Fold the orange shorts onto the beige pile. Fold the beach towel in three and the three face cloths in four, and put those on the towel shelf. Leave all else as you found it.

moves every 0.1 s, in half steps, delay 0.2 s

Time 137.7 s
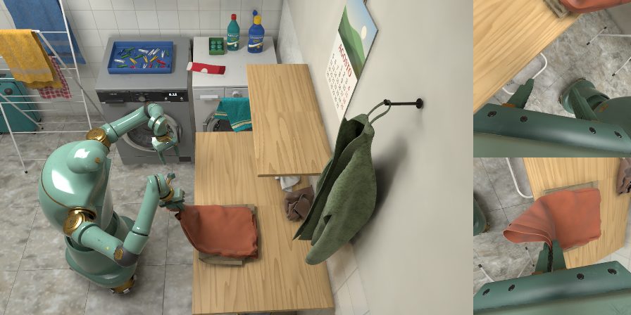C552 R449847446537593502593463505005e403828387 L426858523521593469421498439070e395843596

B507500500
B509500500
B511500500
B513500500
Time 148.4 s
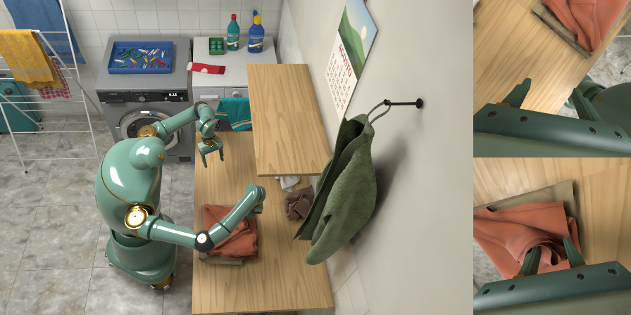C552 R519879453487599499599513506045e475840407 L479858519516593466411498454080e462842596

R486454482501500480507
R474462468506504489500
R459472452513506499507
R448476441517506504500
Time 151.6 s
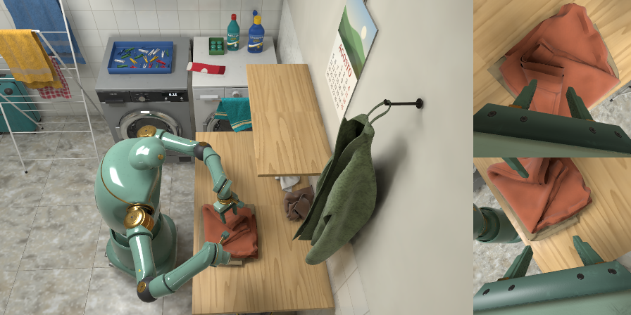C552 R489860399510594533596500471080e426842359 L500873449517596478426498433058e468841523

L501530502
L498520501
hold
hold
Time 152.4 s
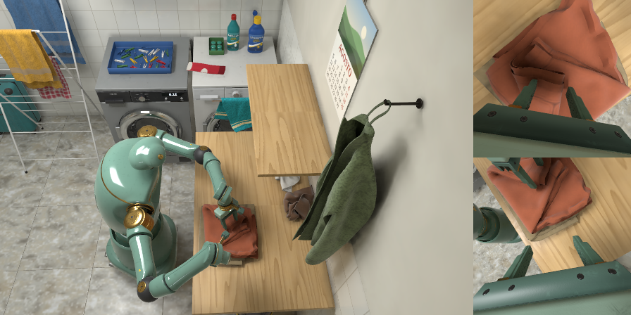C552 R489860399510594533596500471080e426842359 L500882447518596478426498432058e468846523

L502502499
hold
hold
L500500500500500500490
hold
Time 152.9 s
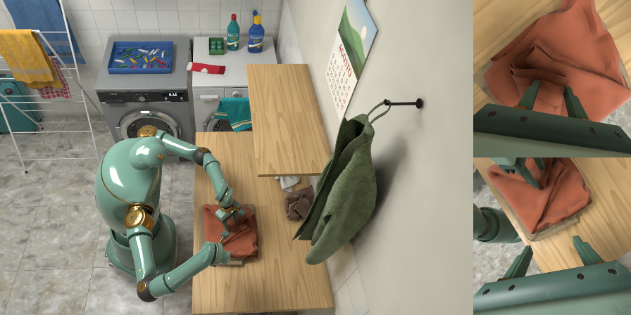C552 R489860399510594533596500471080e426842359 L502883446518596478426498432048e467847521

hold
L498498501
L498498501500500500490
hold
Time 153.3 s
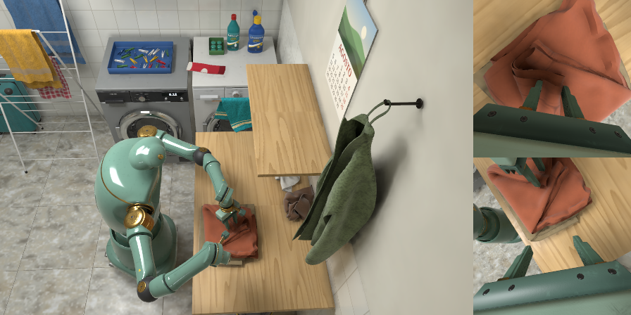C552 R489860399510594533596500471080e426842359 L502883446518596478427498432038e467847521

L498500501499500498490
hold
L500500500500500500500
hold
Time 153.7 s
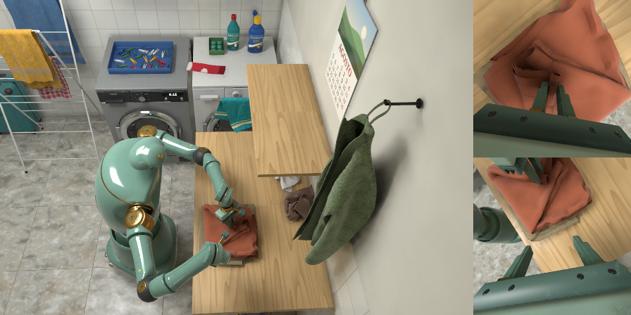C552 R489860399510594533596500471080e426842359 L501883446519596478426499432018e468847522

L500498500500500500491
hold
hold
hold
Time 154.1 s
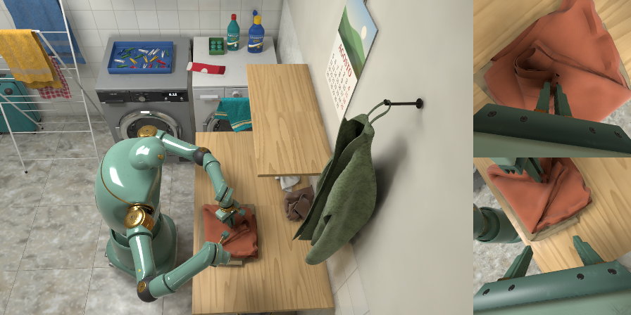C552 R489860399510594533596500471080e426842359 L502883446518596478426498432010e467847521

L498500501500500500495
L498500501500500500495
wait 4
L503486507
L506472515
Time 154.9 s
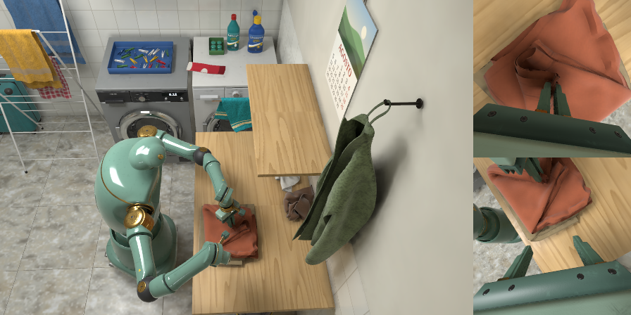C552 R489860399510594533596500471080e426842359 L502883447519596478426499432008e467847521

L508466520
L507464521
L507464521
L506468519
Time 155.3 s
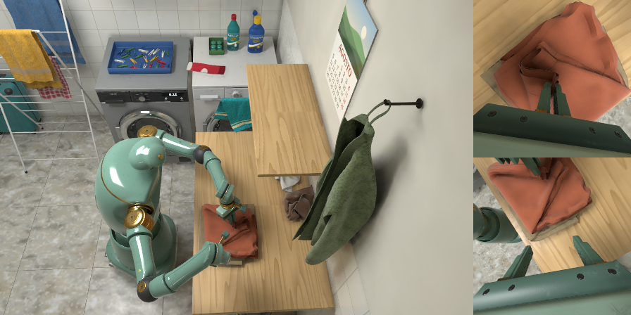C552 R489860399510594533596500471080e426842359 L503879449518596478426498432007e468845523

L505480511
L502492504
hold
hold
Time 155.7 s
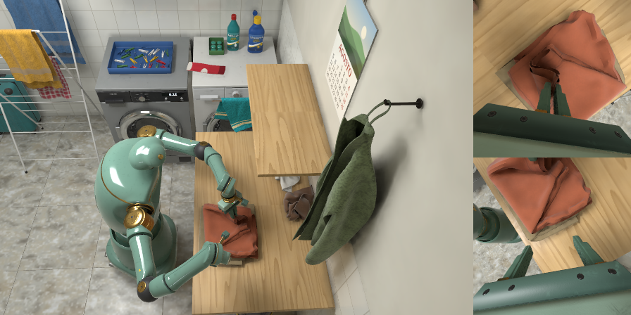C552 R489860399510594533596500471080e426842359 L504873453519596478426498432007e469841526

L502490516492494501500
L508482529486488502500
R499498503 L513480536481484501500
L512478534481484501500
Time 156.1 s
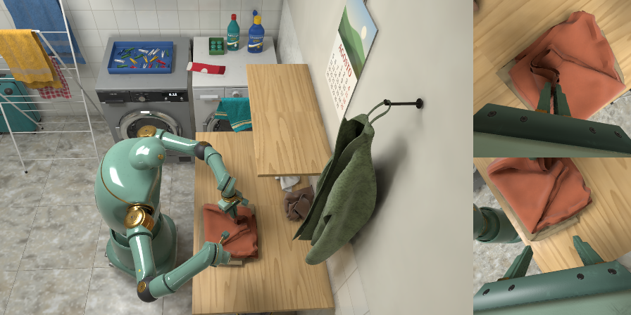C552 R489860399510594533596500471080e426842359 L504872454519595476428497431007e469842528

L512478534481484501500
L512482534479484502500
L512496534478482505500
L510508535476482510500
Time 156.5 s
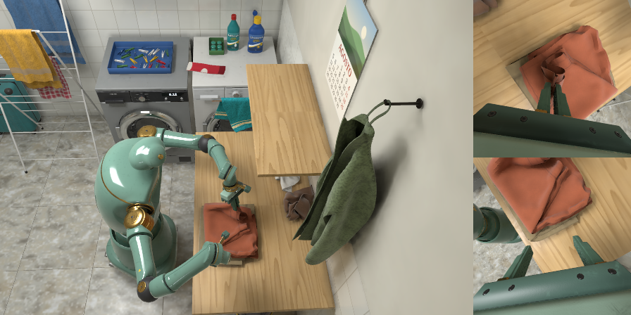C552 R489860399510594533596500471080e426842359 L508867461522591464437485423007e474844543

L510516535475480512500
L512516539475480512500
L512514539474480511500
L511514537476482510500
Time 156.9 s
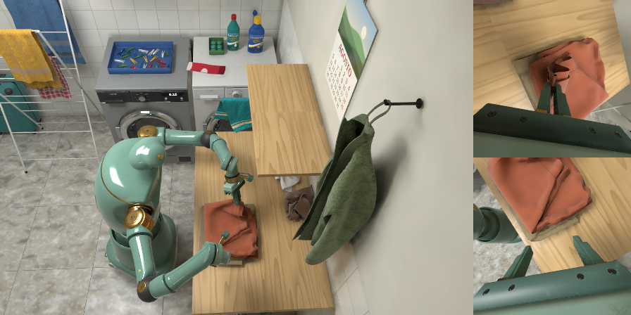C552 R489860399510594533596500471080e426842359 L510869468523585452450467420008e475853556

L508520531483488507500
L506528526
L504532520
L503530518
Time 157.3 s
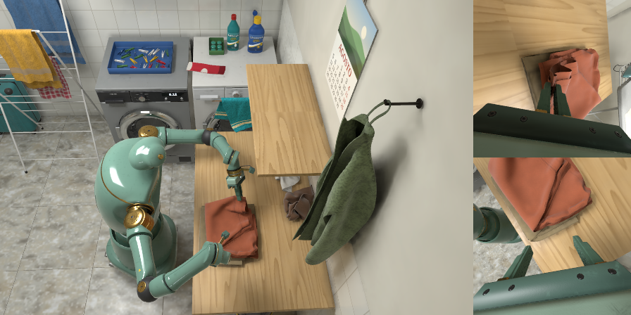C552 R489860399510594533596500471080e426842359 L512872474524578443461454420008e474860564

L503520512
hold
hold
L498498501
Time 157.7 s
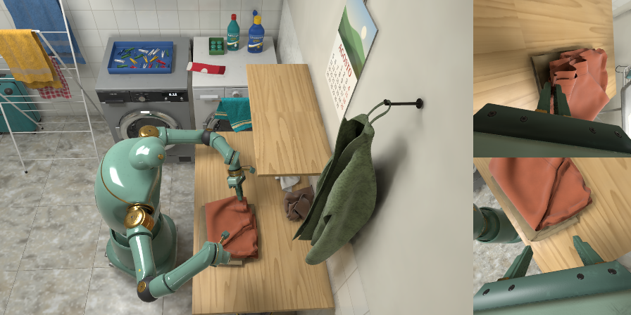C552 R489860399510594533596500471080e426842359 L513878478524578442461453421008e473864568

L498498501500500500507
L497502499
L498504494500500500519
L496506491
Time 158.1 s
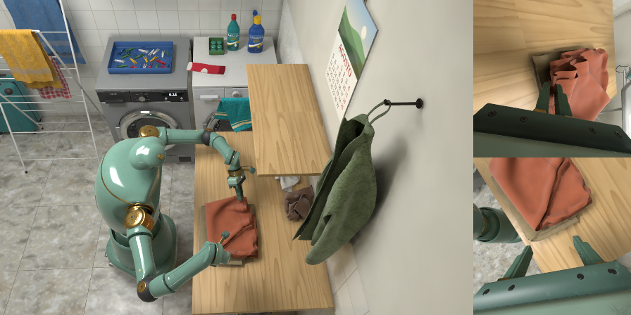C552 R489860399510594533596500471080e426842359 L513878478524578442462453421015e473864568

L495504493500500500503
L493490505
L494474518500500500503
L492466523
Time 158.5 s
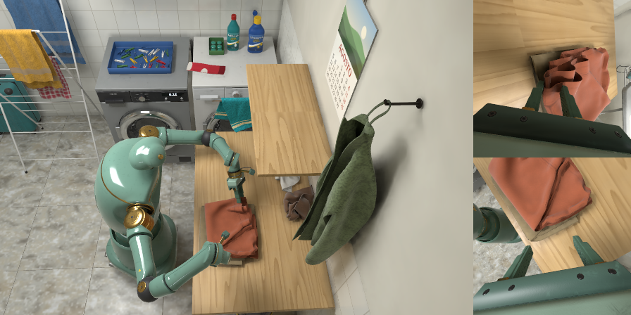C552 R489860399510594533596500471080e426842359 L512879477524578442462453420033e473865567

L493466525500500500504
L492468523
L490470523502502499506
L480470530510510498500
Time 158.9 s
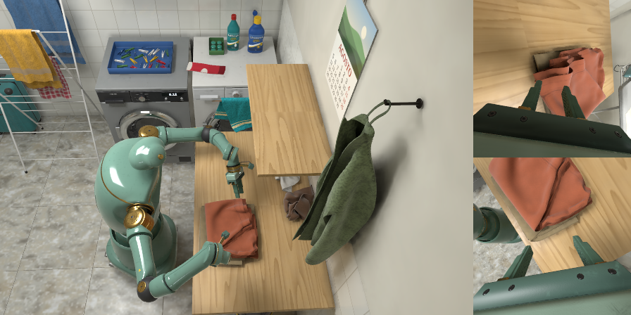C552 R489860399510594533596500471080e426842359 L511873481524578442462453421040e472861570

L469474534517518495507
L463478537521522493500e498468516
L461478536523524493507e497466514
L461476538523524493500e495460515
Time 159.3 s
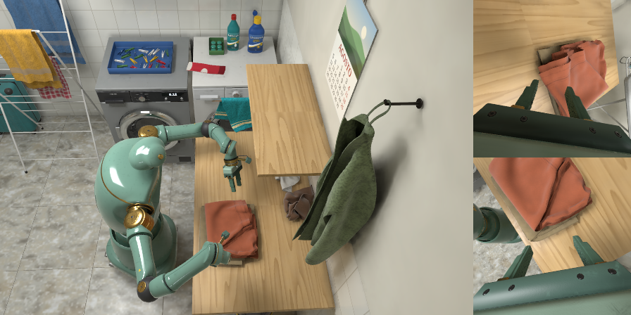C552 R489860399510594533596500471080e426842359 L506867488521582447454461421053e472855575

L460476538523522493507e493456516
L461476538524522495500
L461476538524522495506
L461476538524524495500
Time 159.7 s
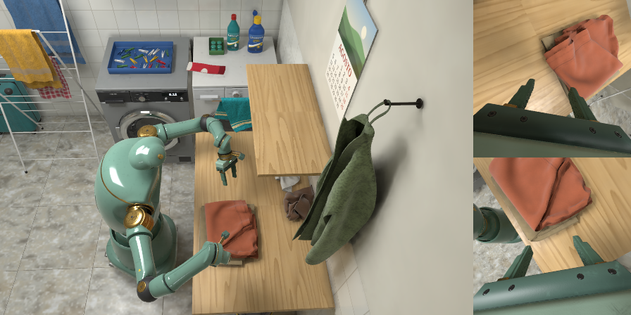C552 R489859399510594533596500471080e426842359 L498863496518589458439476424067e471848578

L462476539523524493507
L460474540523524493500
L464476539521520493500
L475486523514514498500
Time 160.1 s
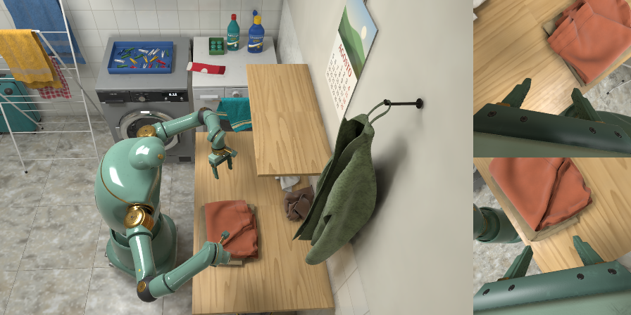C552 R489860399510594533596500471080e426842359 L489857506517594471425494435080e468836583

L490494508
hold
hold
R518508527498512501496
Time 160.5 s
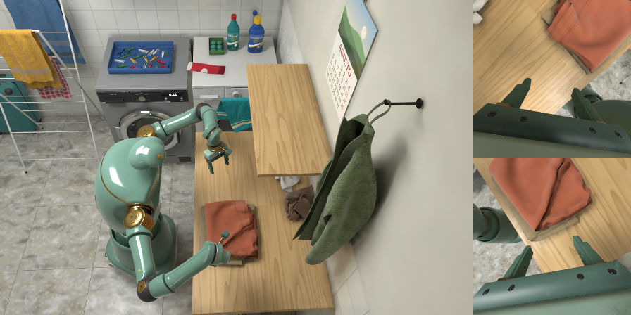C552 R489860399510594533596500471080e426842359 L486855509516596476421498439080e466832584

R538518556496526502491
R548524569494532502500
R546522570494534502496
R546522570496534502500
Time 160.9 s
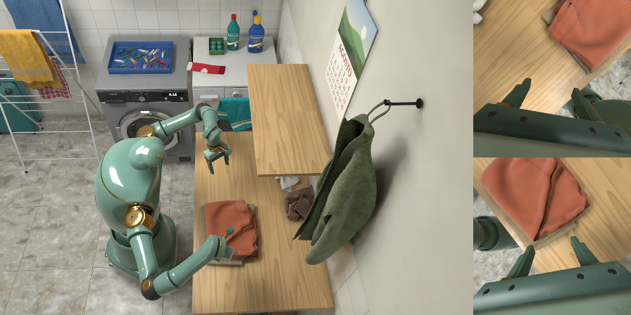C552 R496863408513595529590500457071e432841362 L486855509516596476421498439080e466832584

R546522570496534502496
R546522570496534502500
R546520570498534501495
R548522569498534501500
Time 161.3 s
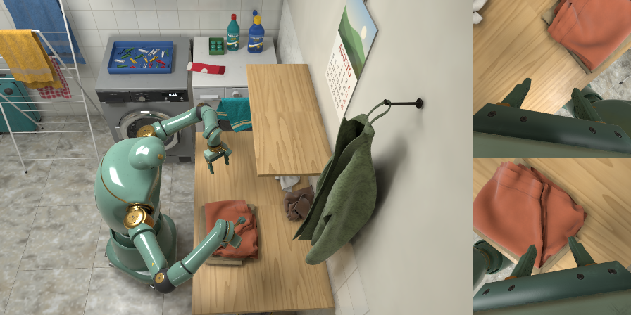C552 R504867421517596522579500439063e441839366 L486855509516596476421498439080e466832584

R544524566496532502500
R538526560497530503500
R531526554497528503500
R525526550496528506500
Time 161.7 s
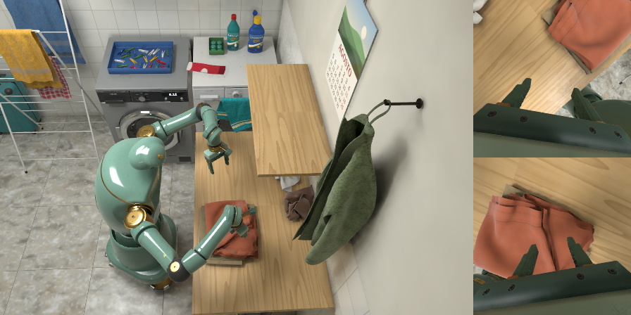C552 R514872436520597515562500422058e453836376 L486855509516596476421498439080e466832584

R521528545498524505500
R514532529499516503500
R504536509
R498536501
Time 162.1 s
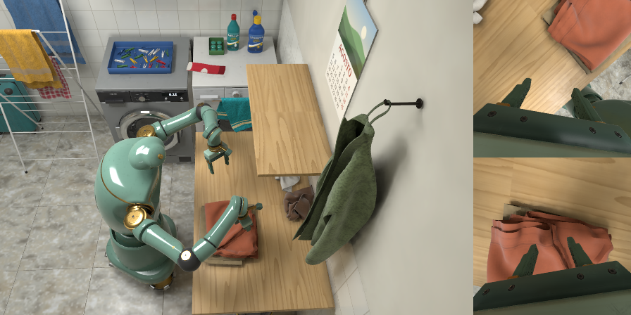C552 R519879446518598510547500412058e462835386 L486855509516596476421498439080e466832584

R497534499e498508494
R498520501e498504496
hold
L498498501
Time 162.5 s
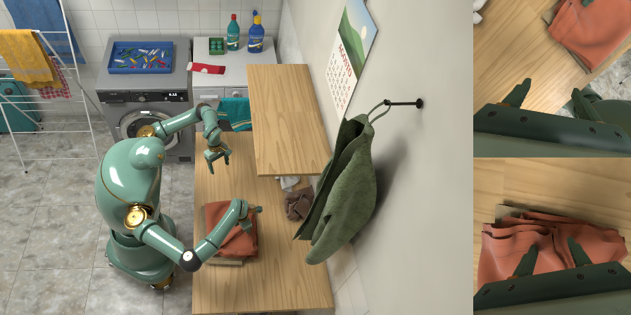C552 R519886446518598510546500411058e463838386 L486855509516596476421498439080e466832584

R499498498
R500500500499500498503
R503502503500500500503
R507504506500500500497
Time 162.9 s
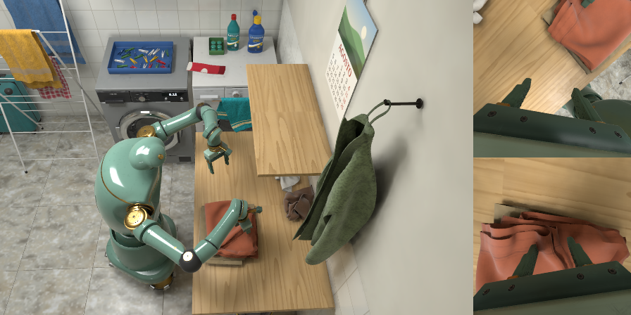C552 R519886446518598510546500411058e463838386 L486855509516596476421498439080e466832584

R507502506
hold
R500500500
R500500500500500500488
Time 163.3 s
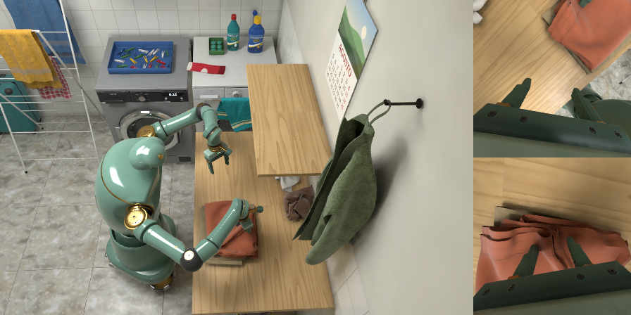C552 R521887447518598510546500411056e464838387 L486855509516596476421498439080e467832584

hold
R498498501
R497498499500500500489
hold
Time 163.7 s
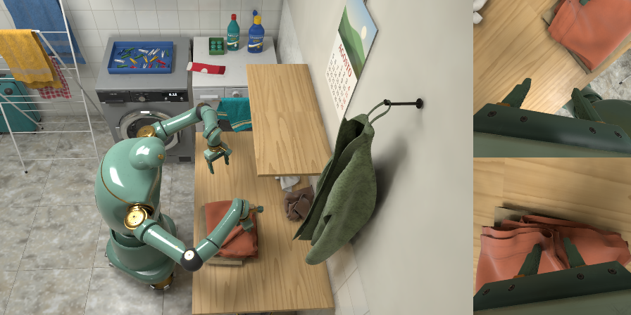C552 R521887447518598510546500411044e464838387 L486855509516596476421498439080e467832584

R500500500500500500490
hold
R498500501500500500497
hold
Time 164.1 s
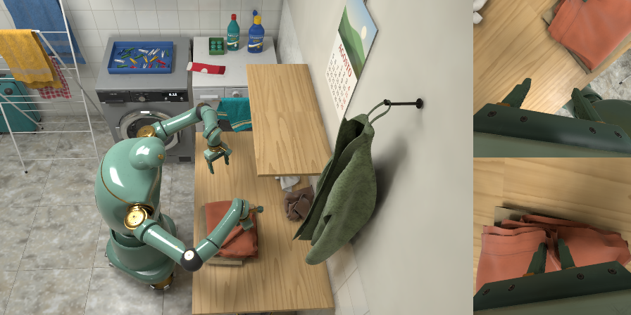C552 R521887447518598510546500411023e464838387 L486855509516596476421498439080e467832584

R499498498499500498490
hold
hold
R498500501500500500494
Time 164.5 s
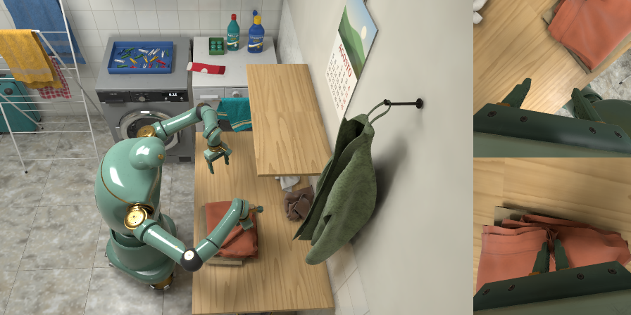C552 R521887447519598509546500411011e464838387 L486855509516596476421498439080e467832584

R498500501500500500494
hold
R500500500
hold
R500500500500500500490
hold
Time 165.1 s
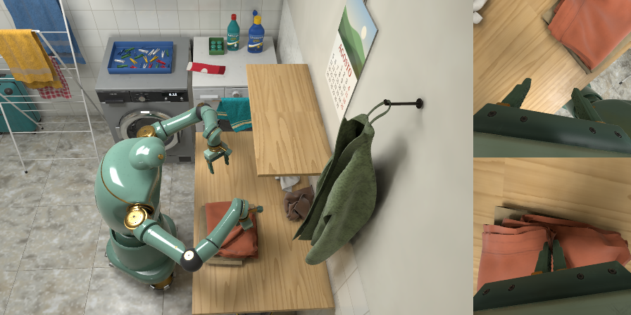C552 R521887447519598509546500411005e464838387 L486855509516596476421498439080e467832584

hold
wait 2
R496482491
R495468483
R496472480509500501500
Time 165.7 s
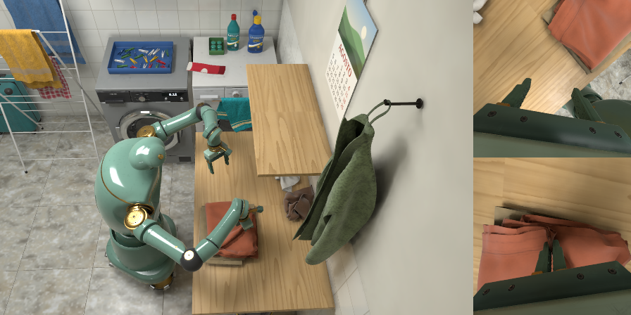C552 R521887447519598509546500411005e464838387 L486855509516596476421498439080e467832584

R497488482520500501500
R497500482524500501500
R497500482524500501500
R498498484524500501500
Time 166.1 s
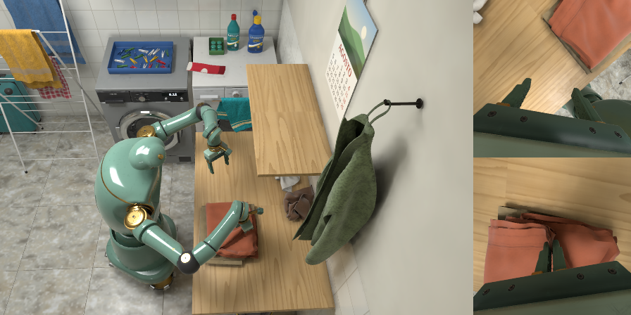C552 R520882444518597516546506411005e461838383 L486855509516596476421498439080e466832584

R498496484522500502500
R498498490513500501500
R498500496
hold
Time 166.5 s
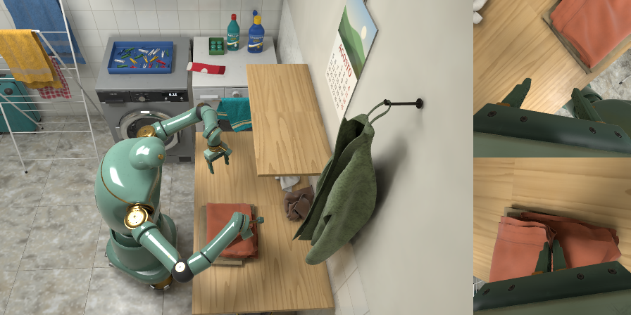C552 R520882440517593533546523414005e455843376 L486855509516596476421498439080e467832584

hold
R498500496500500500514
R499502492500500500531
R500502489
